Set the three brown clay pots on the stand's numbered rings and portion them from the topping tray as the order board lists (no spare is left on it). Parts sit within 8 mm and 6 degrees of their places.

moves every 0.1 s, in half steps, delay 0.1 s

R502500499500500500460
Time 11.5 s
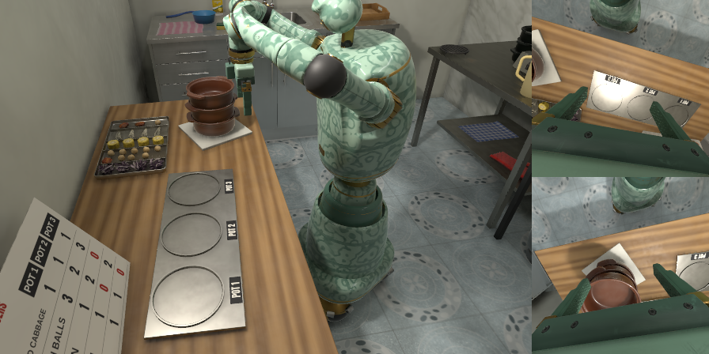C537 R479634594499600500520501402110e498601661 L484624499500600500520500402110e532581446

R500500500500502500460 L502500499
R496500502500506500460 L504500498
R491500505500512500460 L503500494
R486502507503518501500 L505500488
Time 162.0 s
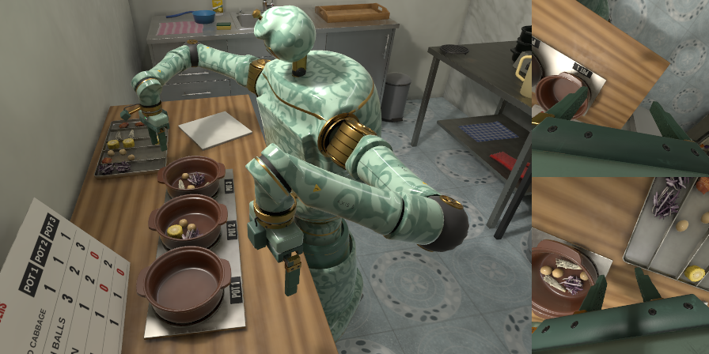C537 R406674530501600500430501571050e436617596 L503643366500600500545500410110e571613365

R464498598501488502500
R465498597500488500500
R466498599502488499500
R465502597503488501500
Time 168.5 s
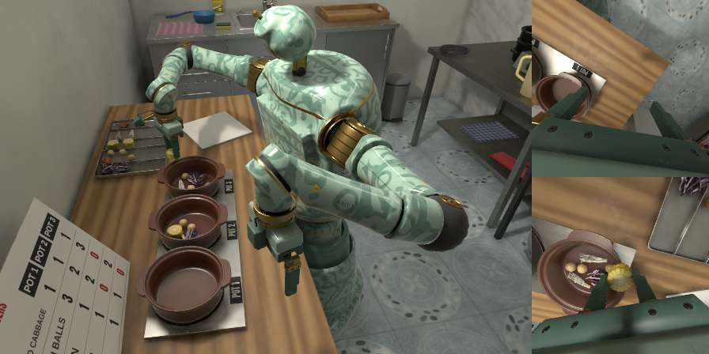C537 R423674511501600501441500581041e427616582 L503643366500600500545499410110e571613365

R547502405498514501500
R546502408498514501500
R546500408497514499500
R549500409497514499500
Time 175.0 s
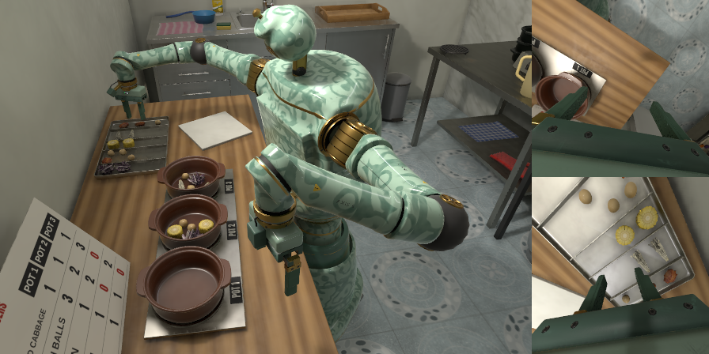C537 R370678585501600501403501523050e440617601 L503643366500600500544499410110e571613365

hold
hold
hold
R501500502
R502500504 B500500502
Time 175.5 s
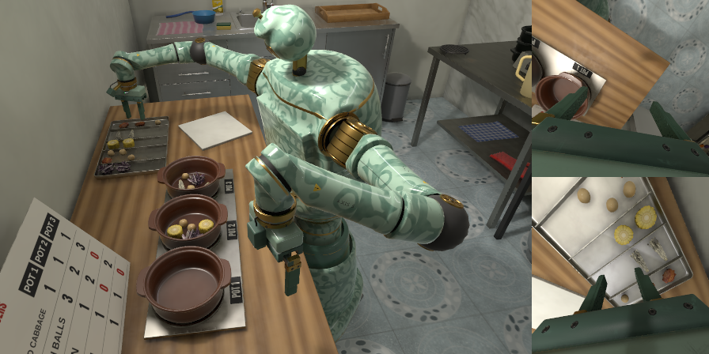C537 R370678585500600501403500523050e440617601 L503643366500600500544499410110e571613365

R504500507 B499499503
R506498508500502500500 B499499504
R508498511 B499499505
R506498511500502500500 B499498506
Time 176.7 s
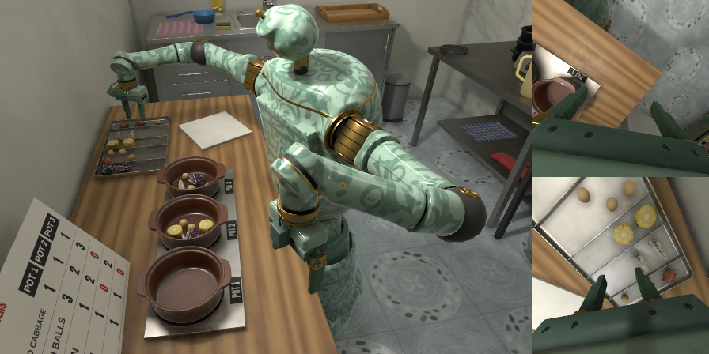C537 R370678585500600501403500523050e440619604 L514643367500600500551500414110e582613371

R515500528500506500500 B497496515
R519500531500506500500 B497496516
R519500531500506500500 B497495517
R519500533500508500500 B497495518
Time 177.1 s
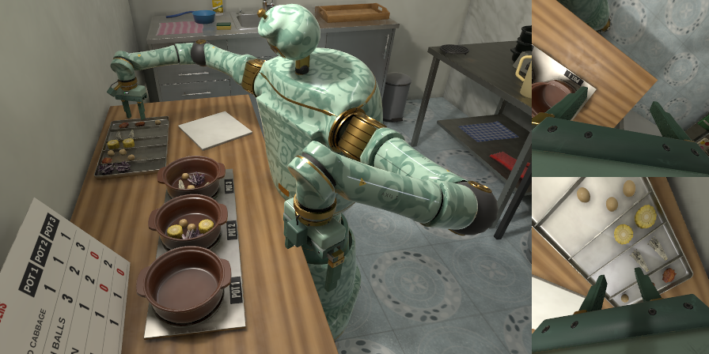C537 R370678585500600501403500523050e440620605 L520643367500600500555500416110e587613374

R520500534500508500500 B496495518
R520498534500508500500 B496495519
R521498536500508500500 B496495520
R521500536501508497500 B496494521
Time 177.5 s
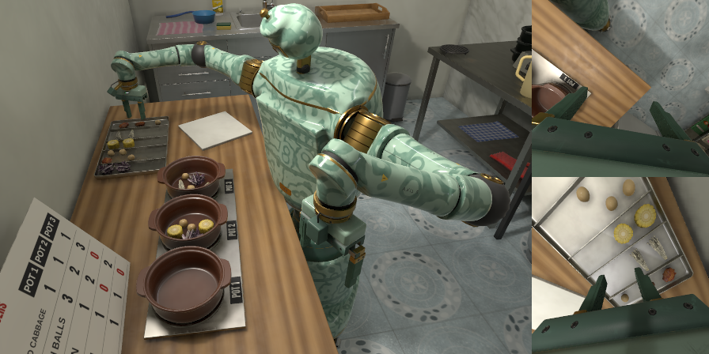C537 R370678586500600501403500523050e439622606 L529642369500600500560500420110e595613379

R523500540502508499500 B496494521
R523500540500508500500 B496494521
R526498541500508500500 B496494522
R526498541500510500500 B496494523
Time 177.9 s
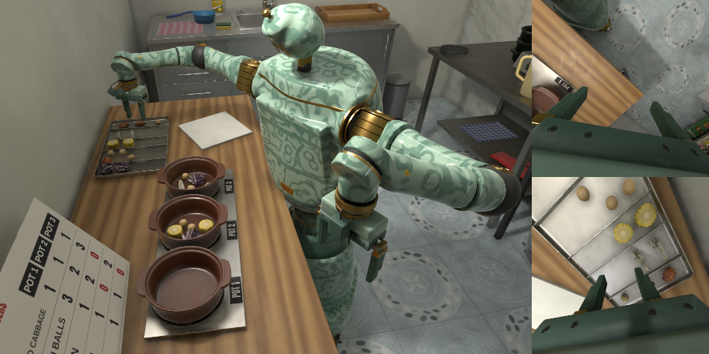C537 R370678586500600501403500523050e439624608 L538643372500600500565500424110e603613386

R524500542500510500500e529518521 B496494523
R525500543499510498500e528518519 B496494524
R525500543499510498500e529514521 B495493524
R525500543502510499500e529510521 B495493524
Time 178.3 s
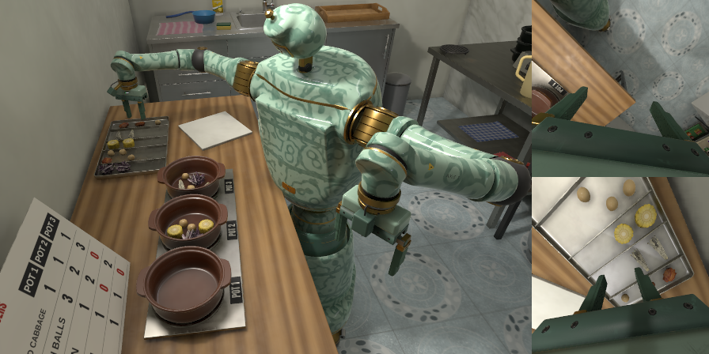C537 R370678585501600500403501524050e439628608 L548642374500600500570500429110e612613394

R527500547502510499500e531512520 B496494524
R527498542500508500500 B496493524
R527500542500510500500 B495493524
R527502547500510500500 B495494525
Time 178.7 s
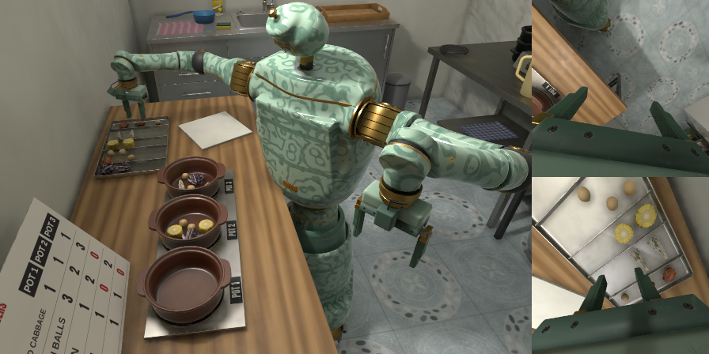C537 R370678586500600501403500524050e438631609 L560643379501600500576500435110e623613405

R526498545500510500500 B495493525
R525498543500510500500e530508518 B495493524
R525502543500510500500e530510518 B496494524
R525500543500510500500e530506518 B496493524
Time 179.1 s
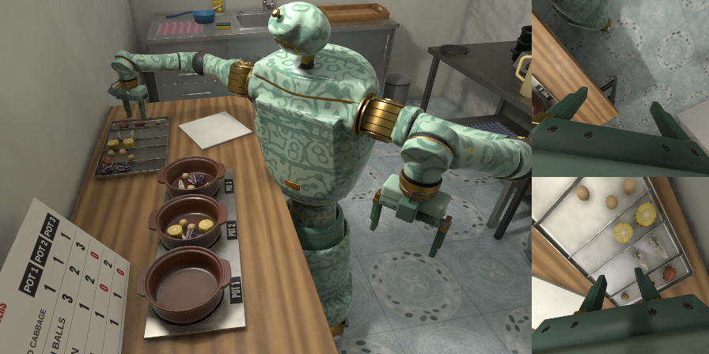C537 R370678586500600500403500524050e438632609 L568643384500600500580499440110e629613412

R527498542502510499500e530504518 B495493524
R526500545501510497500e530504518 B495494524
R525500543499510498500 B496494524
R524500542500508500500 B496494523
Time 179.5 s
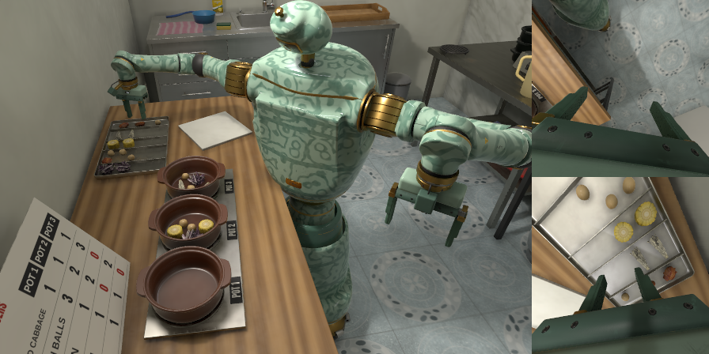C537 R370678586501600501403501524050e438633609 L578642390500600500584500446110e636613422

R523500540500508500500 B496494522
R524498542500508500500 B496493522
R523500540500508500500e529502516 B496494522
R522500538502510499500e528506515 B496494521
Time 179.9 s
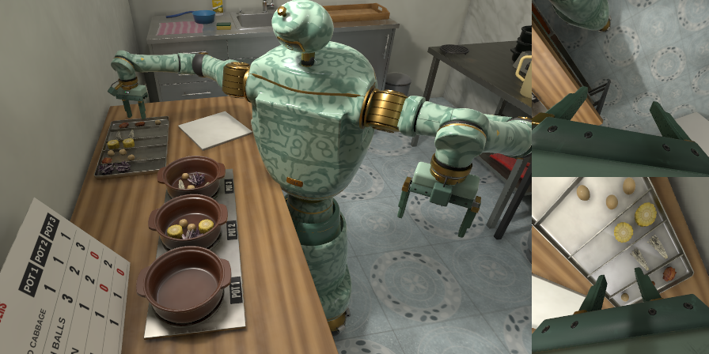C537 R370678586500600500403500523050e438633608 L587642396500600500588499453110e643613435

R523498535502510499500e527506513 B496494521
R521500536500508500500 B496495520
R521500536500508500500 B496495519
R520498534500508500500 B497495519
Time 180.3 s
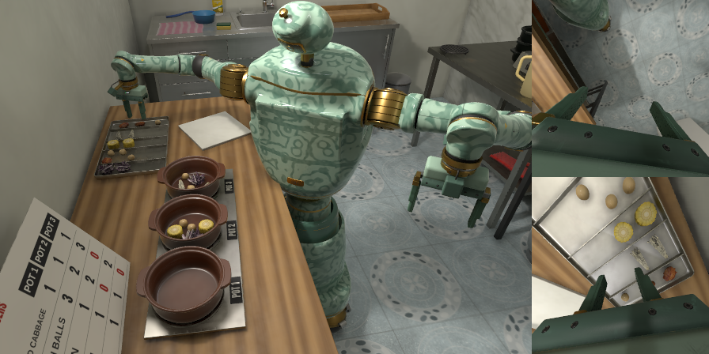C537 R370678586500600501403500524050e438634608 L593643401500600500591500458110e647614441

R518500534499506498500 B497495518
R516500530500506500500 B496495517
R518500529500506500500 B497496516
R518498529500506500500e518506509 B497496515
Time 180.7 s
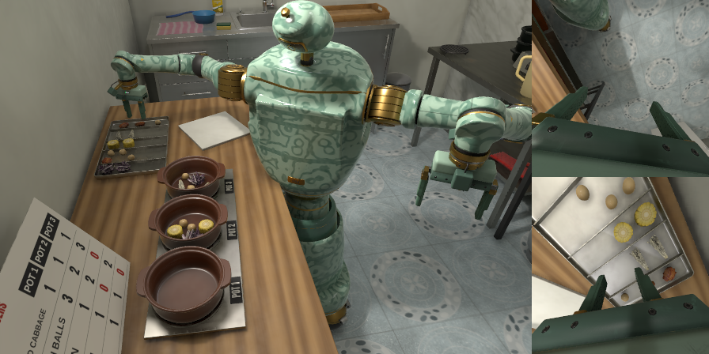C537 R370678586500600500403500523050e439633608 L600642407501600500593499464110e651613452

R516498526500506500500 B497496514
R513500525500506500500 B498496514
R512500523502506499500 B498496513
R512500519500504500500 B498497511
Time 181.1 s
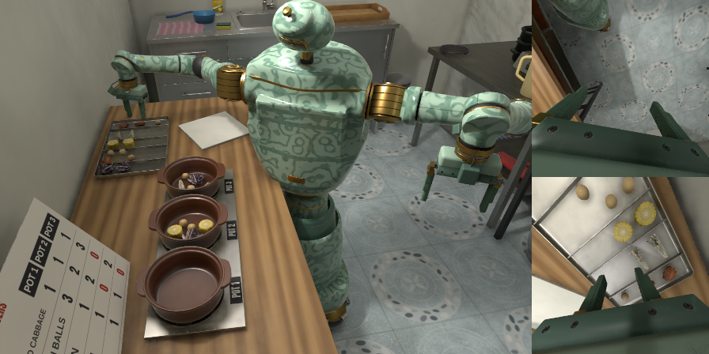C537 R370678586500600501403500524050e438634607 L605643411501600500595499468110e654613458

R512500519500504500500 B498498510
R511500517500504500500 B498498510
R508500516 B498497509
R507500514500502500500 B498498507
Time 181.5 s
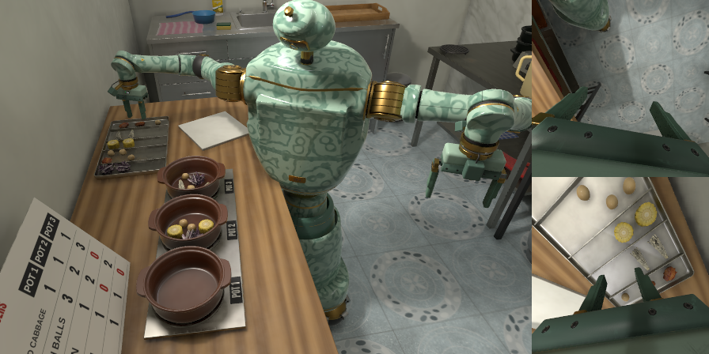C537 R370678586500600501403500523050e439634607 L608643414500600500595500470110e655613462

R505500513500504500500 B499499506
R505498509 B499498505
R504498507 B499499504
B500499503
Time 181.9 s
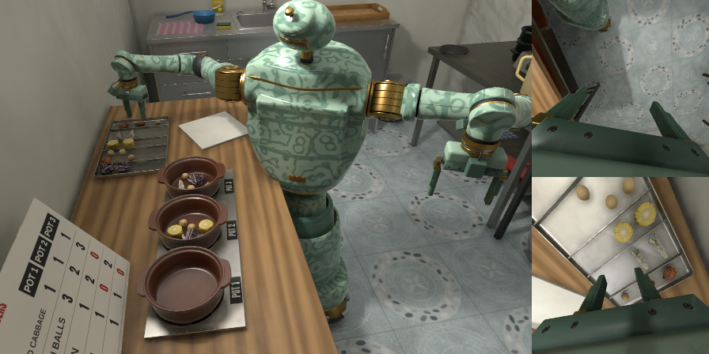C537 R370678586500600501403500523050e439634607 L609643416500600500596500472110e656613465

R504498503
R503500501
R501500502500502500500
hold
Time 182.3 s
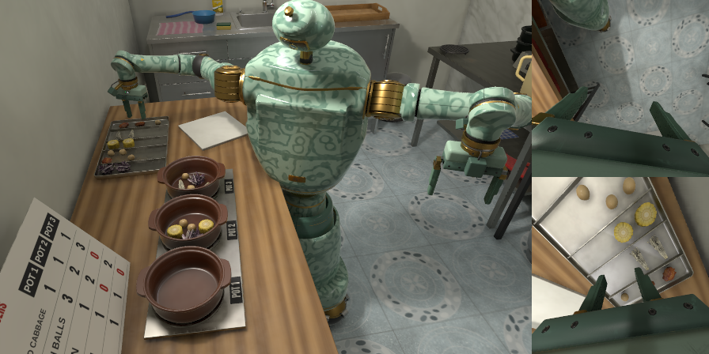C537 R370678586500600501403500523050e439633606 L609643417501600500596499472110e656613466

hold
hold
R496500505
R489502513500502500500
R480506522501504502500
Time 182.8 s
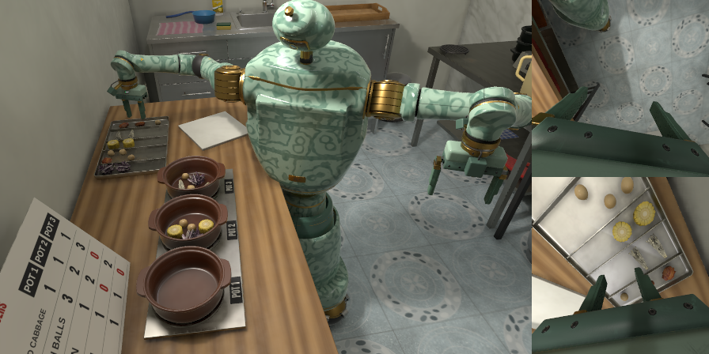C537 R369678588500600501403500524050e438633606 L609643417501600500596500472110e656613466

R471508531501504502500
R460510539501506502500
R454512542501508502500
R454514545502508504500
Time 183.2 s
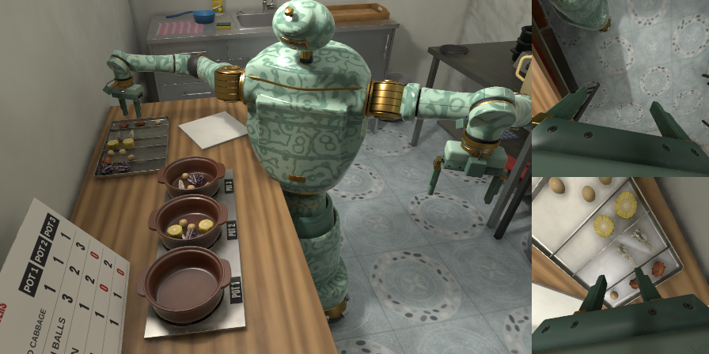C537 R361680596500600501404499529050e433632603 L609643417500600500596500472110e656613466

R454514547502506504500
R454516545502506504500
R453522540502508504500
R456532537504506503500
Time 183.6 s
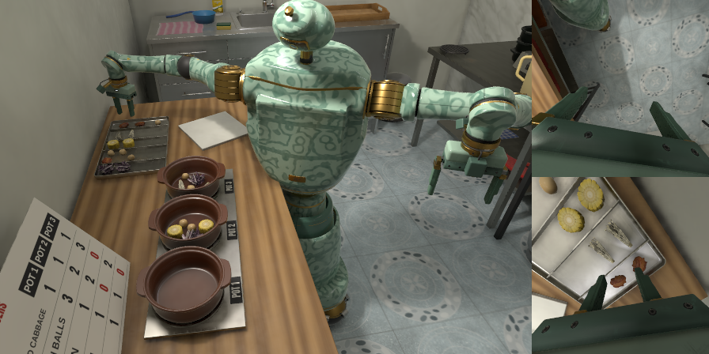C537 R352684604498600502406498533050e427632600 L609643417500600500596500472110e656613466

R464538535504504503500
R475542525502504504500
R485540515
R492530506
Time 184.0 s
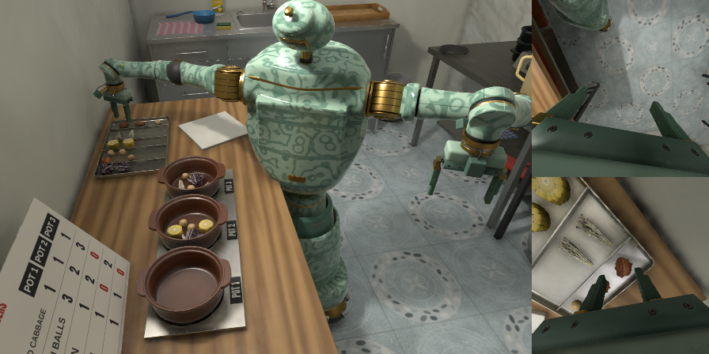C537 R345693611497600503407496537050e417635591 L609643417500600500596500472110e656613466

R498518501
R500510500
hold
hold
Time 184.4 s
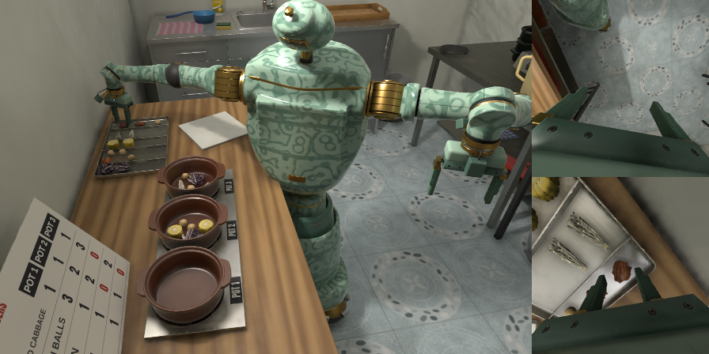C537 R344696611496600503407496536050e416636590 L609643417501600500596499472110e656613466

hold
R501502502
R501506502
R500508500
R499510498
R499510498
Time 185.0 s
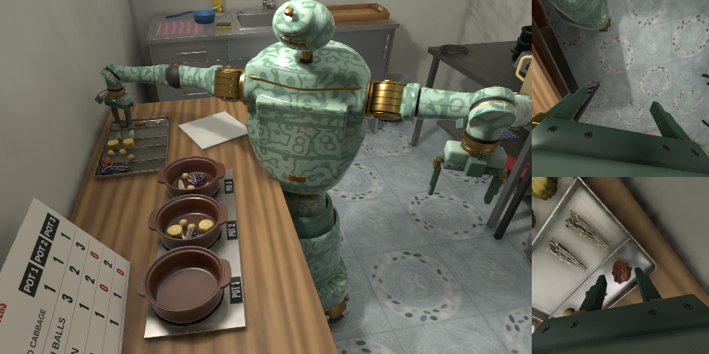C537 R344697611496600503407496537050e416637590 L609643417501600500596499472110e656613466

R498510501
R499510503
R500510500
R500508500
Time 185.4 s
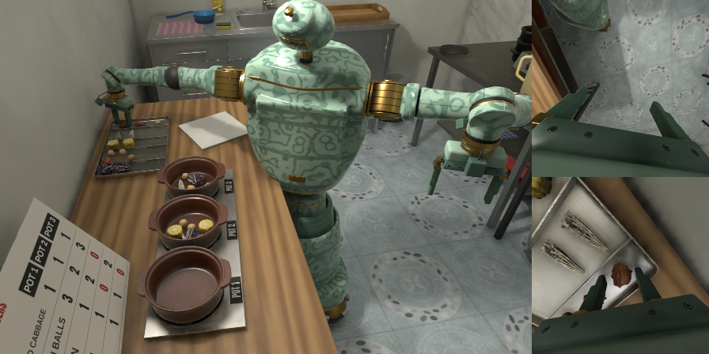C537 R344700611496600503407496537050e415638589 L609643417501600500596499472110e656613466

R501506502
hold
hold
R500500500
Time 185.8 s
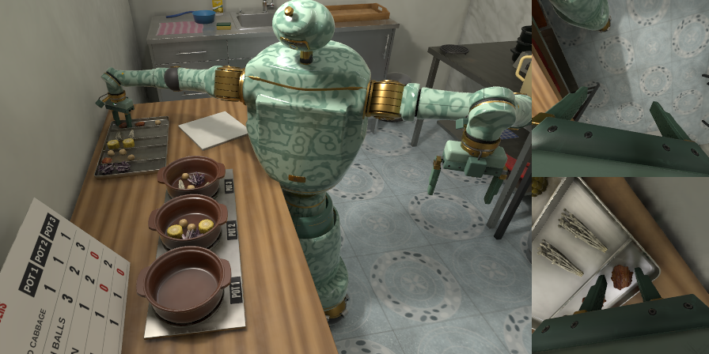C537 R344701611496600503407495537050e415639588 L609643417501600500596499472110e656613466

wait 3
R500500500500500500497
R500500500500500500496
R500498500500500500497
hold
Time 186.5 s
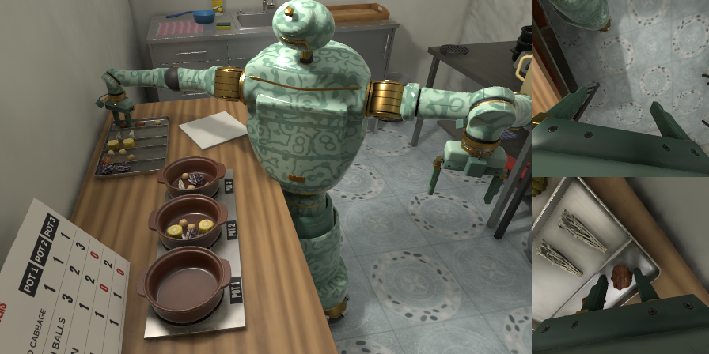C537 R344701611496600503407495537044e415639588 L609643417501600500596499472110e656613466

R501500502500500500497
hold
R500500500500500500497
hold
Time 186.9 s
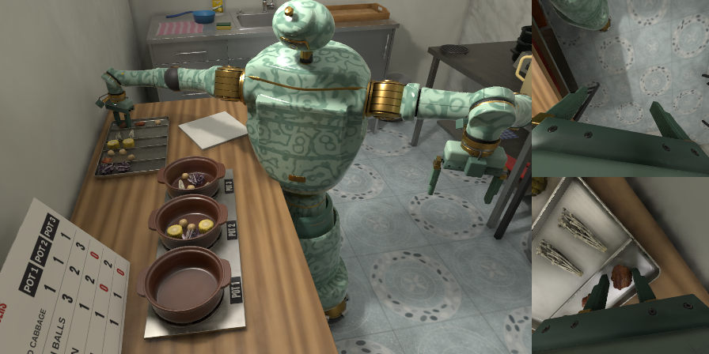C537 R344701611496600503407495536038e415639588 L609643417501600500596499472110e656613466

R500498500500500500497
hold
R500500500500500500497
hold
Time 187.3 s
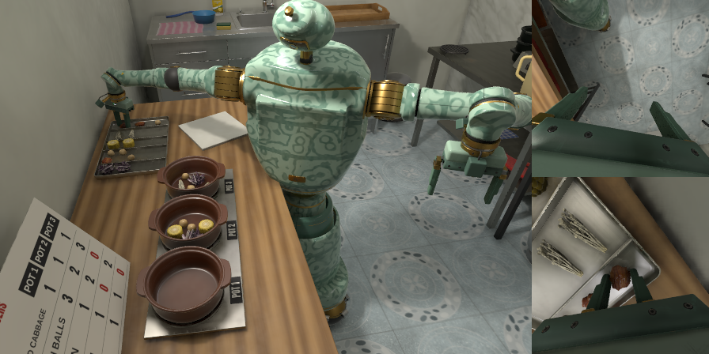C537 R344701611496600503407495537033e415639588 L609643417501600500596500472110e656613466

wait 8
R500492500
R502480499
R502462499
R501444497e507478512
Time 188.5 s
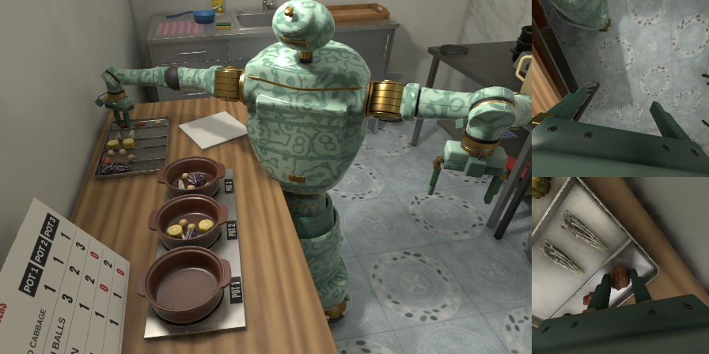C537 R344698611496600503407495537033e416636590 L609643417501600500596499472110e656613466

R503426494
R509416486
R522424464500498500500
R533440438
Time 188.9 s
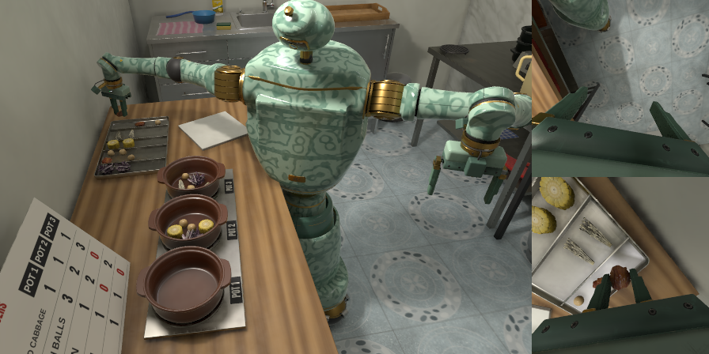C537 R346682608496600504407495536033e421628596 L609642417501600500596499472110e656613466

R539462420500498500500e539496531
R544482411499496498500e533510523
R546494410e525514516
R546500410497496499500e516514509
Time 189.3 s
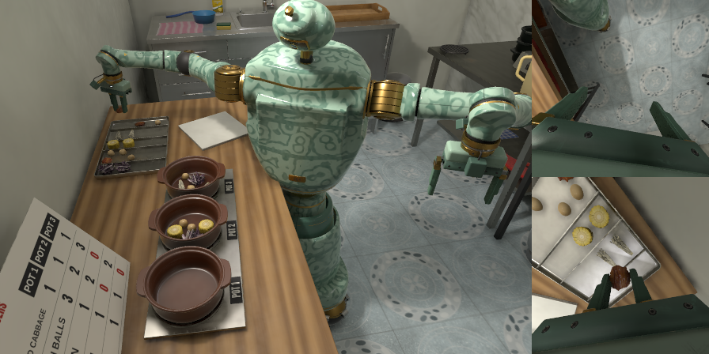C537 R353675593495600504406494534033e427628600 L609643417501600500596499472110e656613466

R546502408e512514505
R546500403499496498500e502512499
R549500404e499512498
R551500408497496499500e492514493
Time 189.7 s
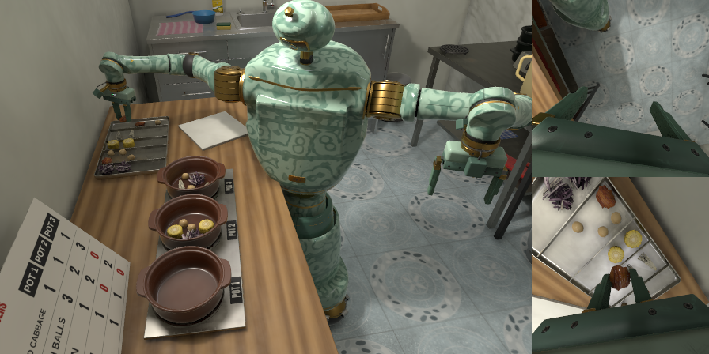C537 R364674570495600504405494532033e430632602 L609643417501600500596499472110e656613466

R550498406e485504490
R548498402498496496500e476494485
R546500403498496496500
R545500406497496499500
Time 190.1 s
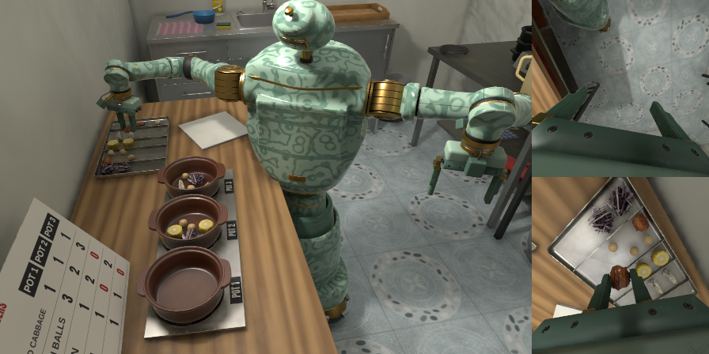C537 R374674552496600504405495529033e427632600 L609643417501600500596499472110e656613466

R546502408497496499500
R549502409499496498500e457510462
R551500408499496498500e453514454
R551500408498496501500e452510448
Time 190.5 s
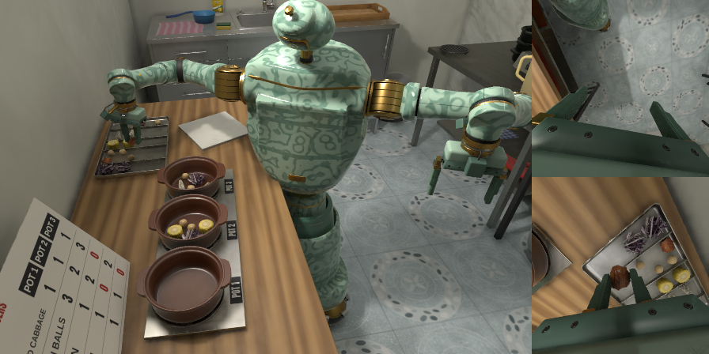C537 R385674529496600503404495527033e416634590 L609642417501600500596499472110e656613466

R556500409498496501500e452504444
R560500412499496498500e451500438
R559500415499496498500
R558498417497496499500
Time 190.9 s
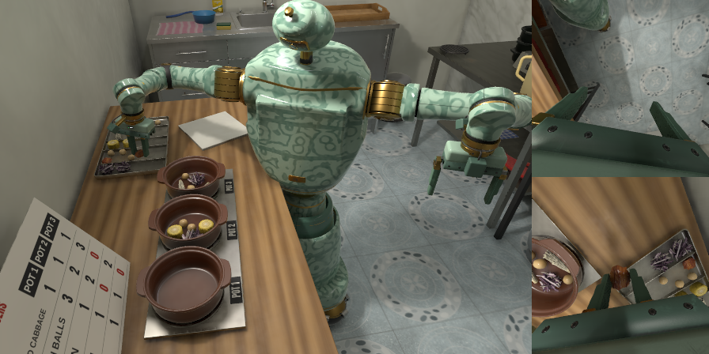C537 R396675512495600503403495524033e408634580 L609643417500600500596500472110e656614466

R561496418497496499500
R565498421499494498500
R569500421499494498500
R573500423
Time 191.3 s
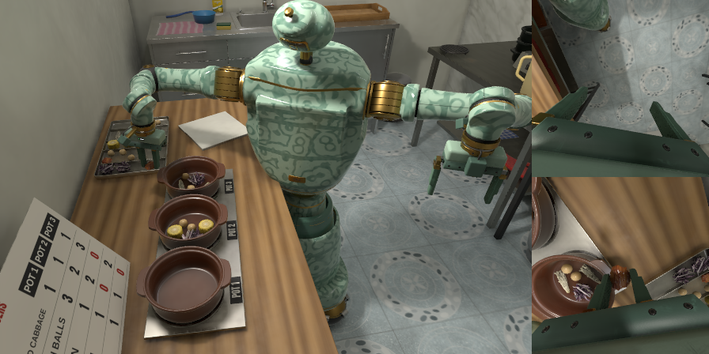C537 R411674491495600503402495520033e396626557 L609643417501600500596499472110e656614466

R572500426499496498500e482446397
R570500427499494498500e491446392
R571500429e500452389
R573500428497496499500
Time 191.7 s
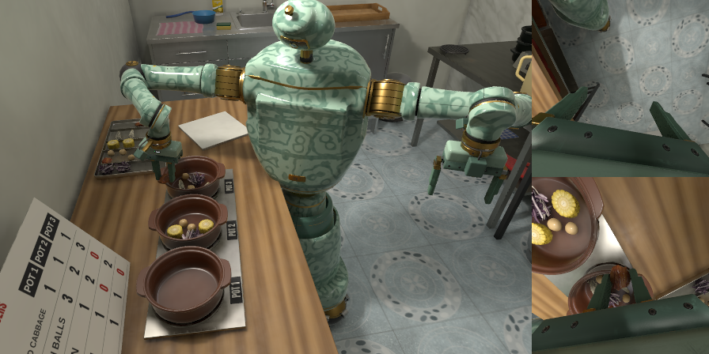C537 R425675477495600504402495517033e393617539 L609642417501600500596499472110e656613466

R575506427497494499500
R571518433499494498500
R555542451
R537562467
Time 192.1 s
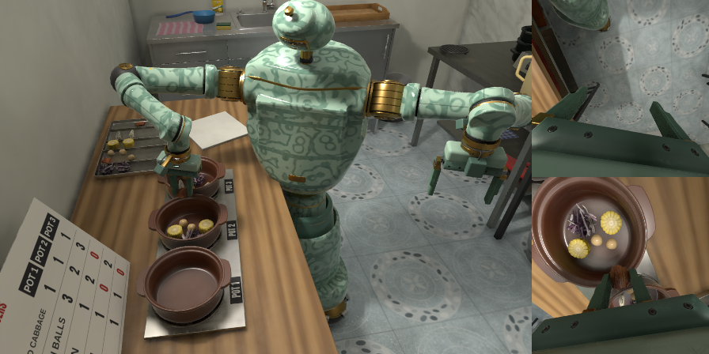C537 R440677462495600504401494514033e397611514 L609643417501600500596499472110e656613466

R518566482
R503558494
R499544498
R500530500
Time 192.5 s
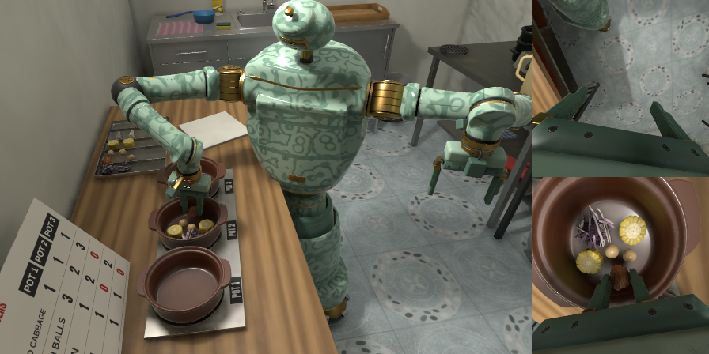C537 R445692457495600503401495514033e399617505 L609643417501600500596499472110e656613466

R500522500
R500516500e501502497
R500508500
hold
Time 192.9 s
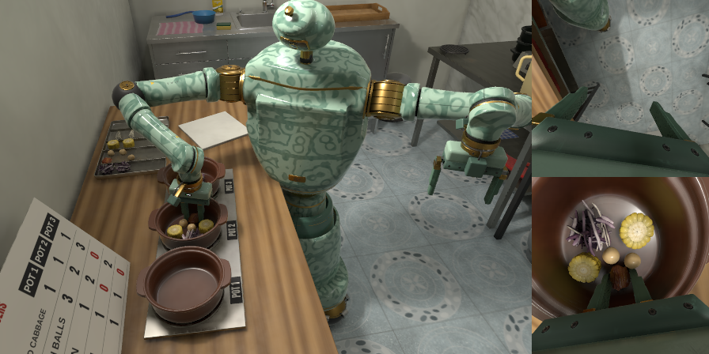C537 R445696457496600503401495514033e400619504 L609643417501600500596499472110e656613466

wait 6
R501498502500500500510
hold
hold
hold
hold
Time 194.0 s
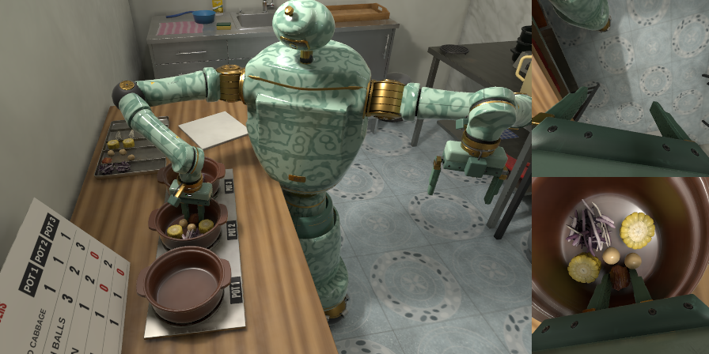C537 R445696457496600503401495514041e400619504 L609643417501600500596500472110e656613466

hold
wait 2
R498490501
R500478500
R501462502
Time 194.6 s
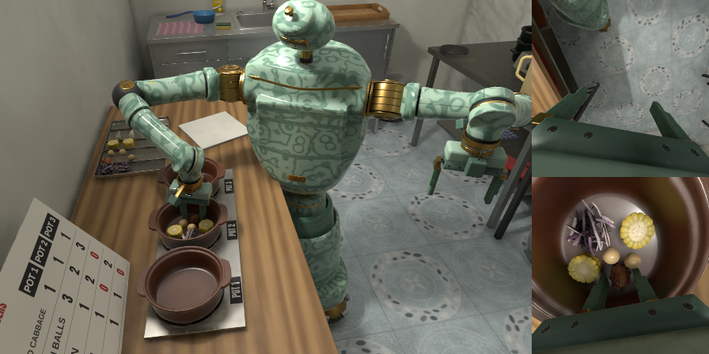C537 R445695457496600503401495514043e400618505 L609643417501600500596499472110e656613466

R499446503
R495426507
R482418514500502500511
R453438531499506498500
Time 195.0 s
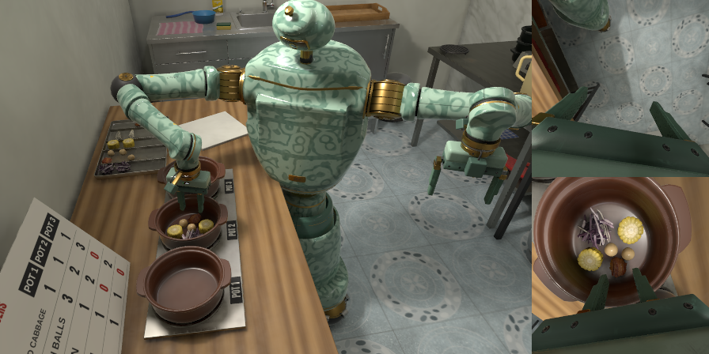C537 R444681458496600502401495514044e398611510 L609643416501600500596500472110e656613466

R429462551501508497500
R419484561502510499500
R417498562500510500500
R421502564499510498500
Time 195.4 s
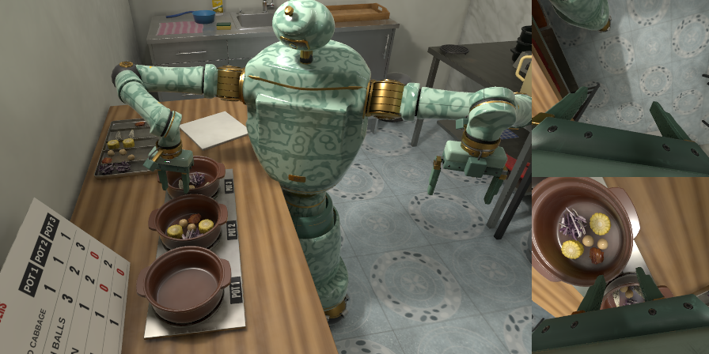C537 R429674469497600502402497520054e393615533 L609643417500600500596500472110e656613466

R424502567502510499500
R424502570502512499500
R422502571500512500500
R423502572500512500500e523552587
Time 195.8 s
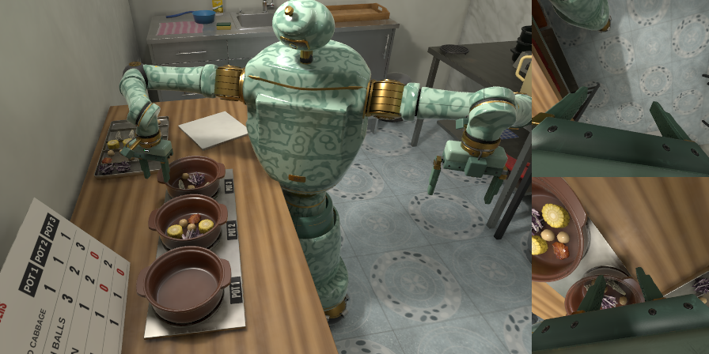C537 R412674483500600501404499528054e395624555 L609643417500600500596500472110e656613466

R425500571500512500500e528548575
R425500573503512501500e529536568
R427500577503514501500e531524563
R431500579501514502500e533518559
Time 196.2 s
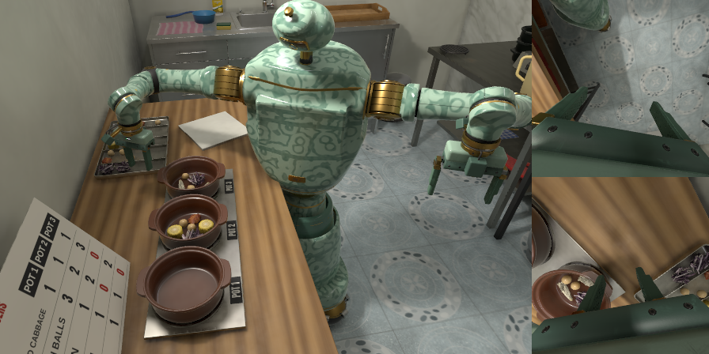C537 R398674497500600501406500535054e400632568 L609642417500600500596500472110e656613466

R433500578501514502500e532510553
R433502578502514499500e529504546
R433508578502512499500e527504538
R434522576501512502500e527506533
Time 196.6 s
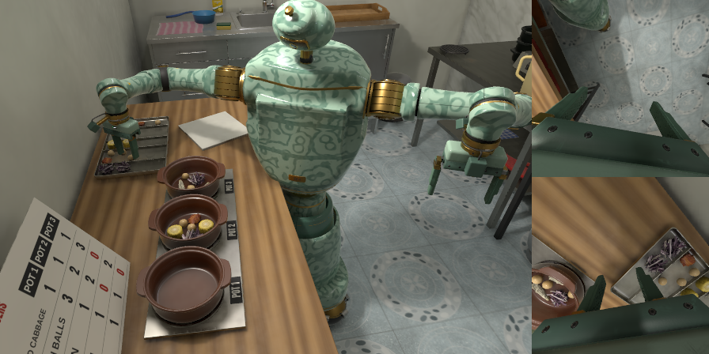C537 R381674516501600500411501546054e409635582 L609643417500600500596500472110e656613466

R438538571501512502500e523510526
R455554553503508501500e517518516
R472564533503506501500
R486558516
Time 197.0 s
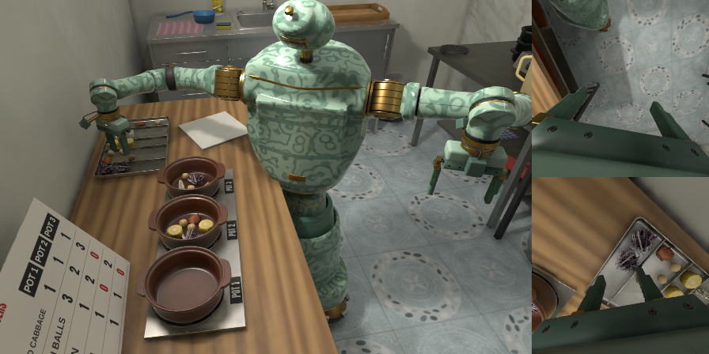C537 R370684529502600501415501552054e413639586 L609642417501600500596499472110e656613466

R497546506
R501534502
R500522500
R500510500
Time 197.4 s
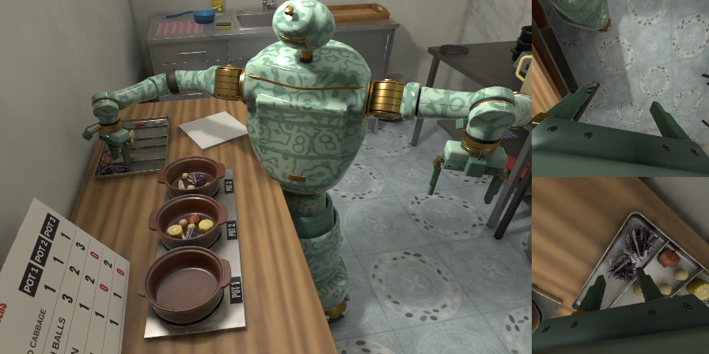C537 R369693530501600501415501553054e414641586 L609643417501600500596500472110e656613466

hold
hold
hold
R498502501
R498506501
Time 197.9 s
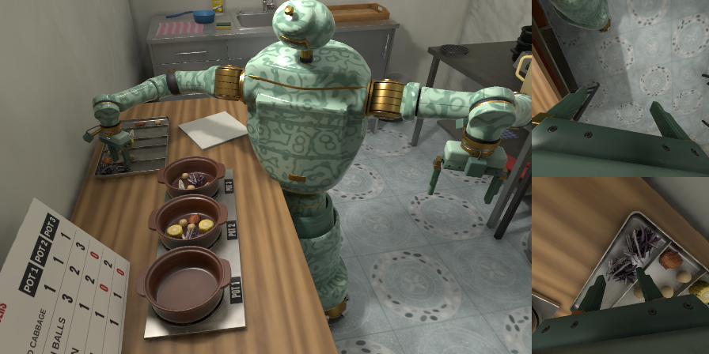C537 R369694530501600501415500553054e414641586 L609643417501600500596499472110e656613466

R500508500
R501510502
R501510502
R500510500
